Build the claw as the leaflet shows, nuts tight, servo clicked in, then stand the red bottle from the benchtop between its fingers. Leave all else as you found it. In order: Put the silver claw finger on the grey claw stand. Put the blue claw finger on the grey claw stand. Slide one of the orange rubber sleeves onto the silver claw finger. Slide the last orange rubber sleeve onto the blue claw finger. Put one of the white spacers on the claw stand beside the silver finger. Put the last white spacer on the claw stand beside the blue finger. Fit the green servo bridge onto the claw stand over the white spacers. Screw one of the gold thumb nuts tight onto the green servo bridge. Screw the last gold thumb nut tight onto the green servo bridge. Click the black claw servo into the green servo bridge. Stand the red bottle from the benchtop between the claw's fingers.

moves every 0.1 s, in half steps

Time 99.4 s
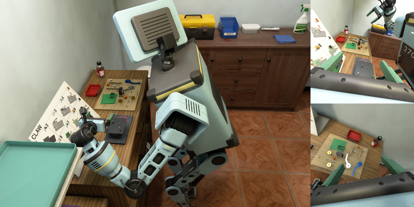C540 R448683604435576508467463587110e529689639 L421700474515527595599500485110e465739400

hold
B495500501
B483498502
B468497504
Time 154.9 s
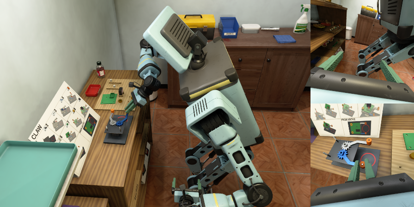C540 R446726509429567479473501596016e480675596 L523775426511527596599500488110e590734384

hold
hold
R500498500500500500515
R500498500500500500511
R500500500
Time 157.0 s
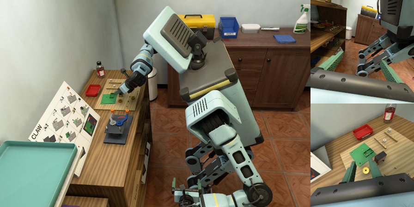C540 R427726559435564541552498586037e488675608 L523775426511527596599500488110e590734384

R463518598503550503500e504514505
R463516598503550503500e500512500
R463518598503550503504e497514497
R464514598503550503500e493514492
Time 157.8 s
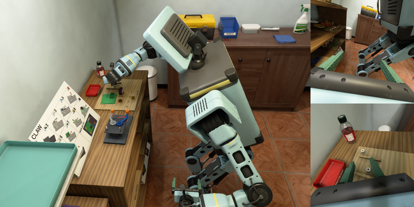C540 R412733601479561577596499527044e485681604 L523775426511527596599500488110e590734384

R473512572503538501500
R483512545501524502500
R490512520501510502500
R496508506
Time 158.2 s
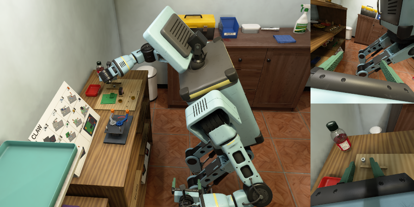C540 R409736610491560579599500511044e482685598 L523775426512527596599500488110e590734384

hold
R500500500500500500500
hold
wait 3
R500504506501500502496
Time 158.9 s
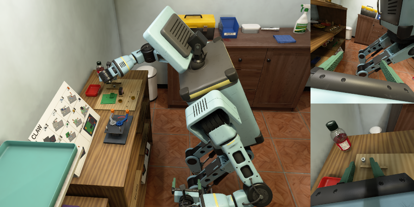C540 R409736610491560579599499511044e482685598 L523775426511527596599500488110e590734384

R499510515501500502487
R498518526
R497522530
R498524526498500501500
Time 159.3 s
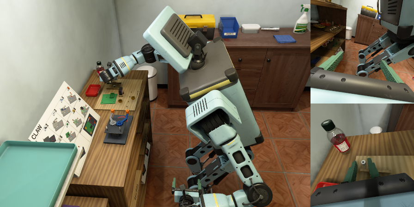C540 R408739614491560580599500511031e482687599 L523775426511527596599500488110e590734384

R501520516
R501516510
R500514506501500502503
hold
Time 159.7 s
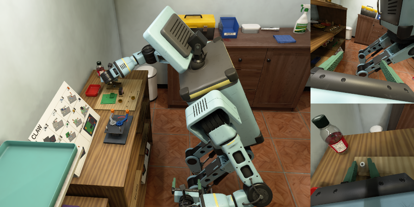C540 R408743618491560579599501511031e483689600 L523775426511527596599500488110e590734384

R500502500500500500494
R500500500
R500500500500500500472
hold
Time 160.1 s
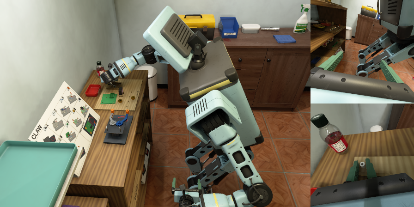C540 R408744618491560579599501511021e483689600 L523775426511527596599500488110e590734384

hold
hold
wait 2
R500488500
R499476496
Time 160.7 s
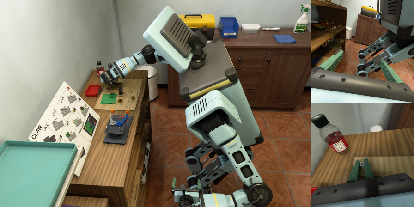C540 R408743618491560579599501511012e483688600 L523775426511527596599500488110e590734384

R500462481500494500500
R504456461500486500500
R507464432500474500500
R510476408500466500500e506476513
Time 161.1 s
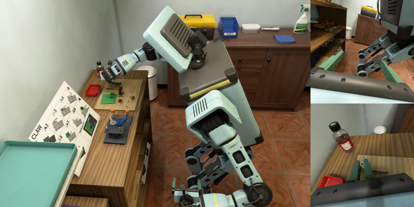C540 R409734609481560578598502522012e485684603 L523775426511527596599500488110e590734384

R511482398500462500500e501478504
R510480396500462500500
R512480395500462500500
R512482393500462500500
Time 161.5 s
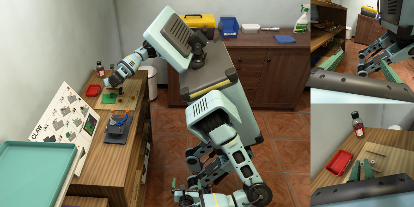C540 R411730590462559571589502546012e485680603 L523775426512527596599500488110e590734384

R512482393500460500500
R512482393500460500500e487484479
R512480393500462500500e486482475
R511480391499462498500e485486473
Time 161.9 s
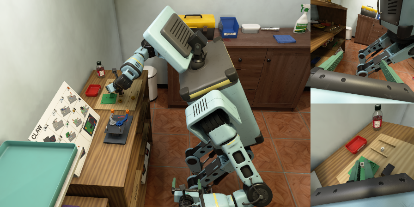C540 R414726563441559555569502572012e482677599 L523775426511527596599500488110e590734384

R512480393499460498500e484486470
R513482393500460500500e484488470
R515480392500462500500e484488465
R513480391498462501500e486486463
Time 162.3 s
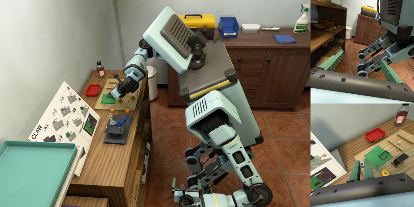C540 R417721539428559536545501589012e479674592 L523775426511527596599500488110e590734384

R513480391498460501500e486486463
R515484392500460500500e486490463
R517480391500462500500e486490458
R517476389501462502500e487488460
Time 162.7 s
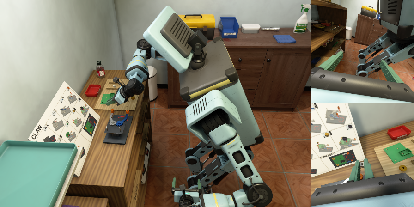C540 R420718519421559516520501598012e475671583 L523775426511527596599500488110e590734384

R517482389500460500500e488490458
R517482391500460500500e490488457
R517478391498460501500e492488456
R519490397500462500500e492498456
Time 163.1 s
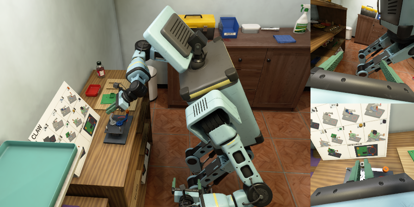C540 R424713492420558489487501599012e473669573 L523775426512527596599500488110e590734384

R516506421500472500500e493508466
R511526450498482501500e495518478
R505534475498490501500
R501528491
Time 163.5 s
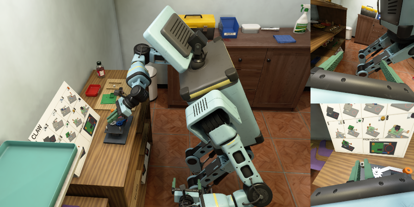C540 R426717479422558477472501596012e472672568 L523775426512527596599500488110e590734384

R500516500
hold
hold
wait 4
R496502499
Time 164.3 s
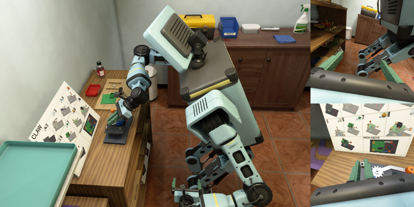C540 R426719479422558477472501596012e472673568 L523775426511527596599500488110e590734384

R491502497
R483502493501500497500
R479502492
R481502494
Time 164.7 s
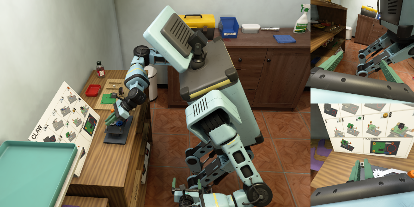C540 R423719478423559477472501596012e472673566 L523775426511527596599500488110e590734384

R488502495
hold
hold
R500504500
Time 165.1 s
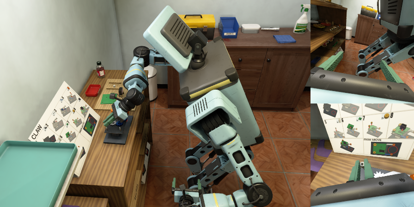C540 R421719477423559477472501596012e472674566 L523775426511527596599500488110e590734384

R500508500
R500510500
R500512500
R500518500
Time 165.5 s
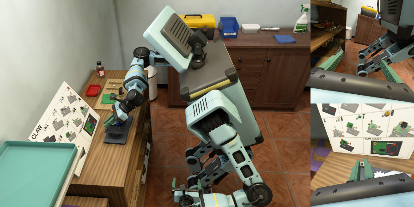C540 R421721477423559477472501596012e471675565 L523775426511527596599500488110e590734384

R500522500
R500524500e499506496
R500524500
R500520500
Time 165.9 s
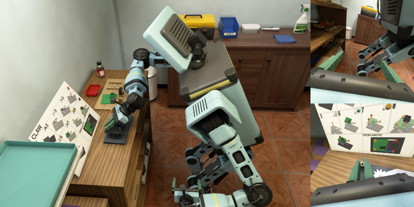C540 R421726477423559477472501596012e471677565 L523776426512527596599499488110e590734384

R500514500
hold
R500504500
hold
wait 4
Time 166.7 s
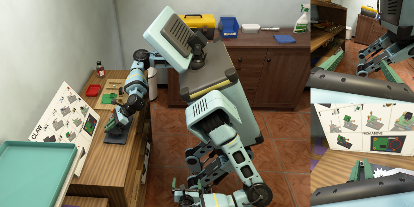C540 R421728477422559477472501596012e471679565 L523775426512527596599500488110e590734384

R500502500501500497514
R500500500501500497511
hold
hold
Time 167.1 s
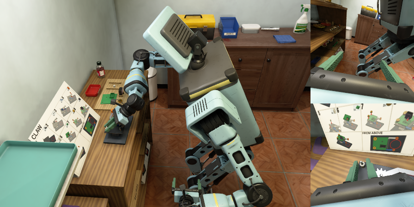C540 R421728477423560477472500596023e471678564 L523775426511527596599500488110e590734384

hold
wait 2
R504488501
R511474503
R530460509
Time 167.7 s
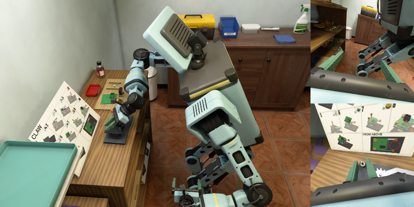C540 R422725477423559477472501596023e471677565 L523775426511527596599500488110e590734384

R550452517
R569454530500498500500e507462535
R576466545500496500505
R550484570500492500500
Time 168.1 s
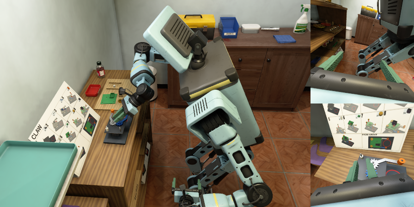C540 R436716484423559476470501596027e473670573 L523775426511527596599500488110e590734384

R517500591502488499500
R494508603501484497500e545498624
R485512604501482497500e557500622
R483512602499482498500e568502619
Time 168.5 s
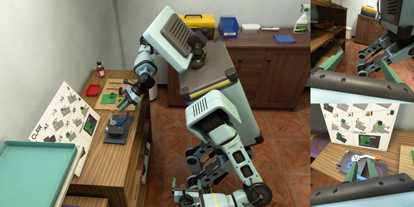C540 R437717505427560468460500592028e482670598 L523775426511527596599500488110e590734384

R483512602499482498503e575504608
R481512603502482499500e580500596
R483512602502482499500e582500583
R481508603499482498500e582492570
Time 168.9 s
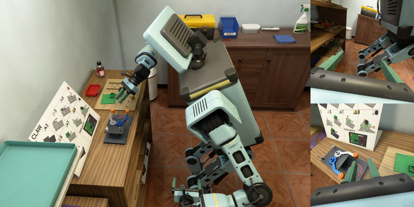C540 R433719527432560459448499585031e499670620 L523775426511527596599500488110e590734384

R483516602499484498504e575492556
R483510596502484499500
R485512589502484499500
R484512581501486497500
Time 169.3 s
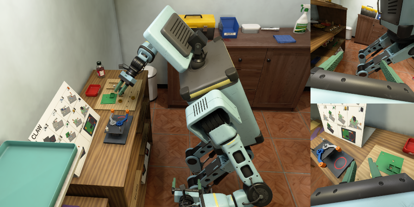C540 R429722548438561451438500578035e514668630 L523776426511527596599499488110e590734384

R486508572500488500500
R486506568500490500500e531516517
R487508571502488499504e531540519 Le503502501
R486510578502486499500e528548516
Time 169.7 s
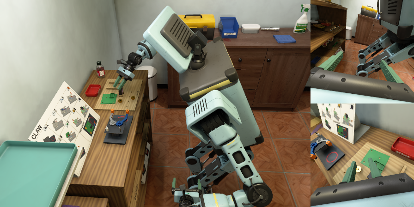C540 R426723564443562446431500573039e521671634 L523776426511527596599500488110e590734384

R484510587502484499500
R485514595501484497500
R484512600500482500504
R483512602500482500500
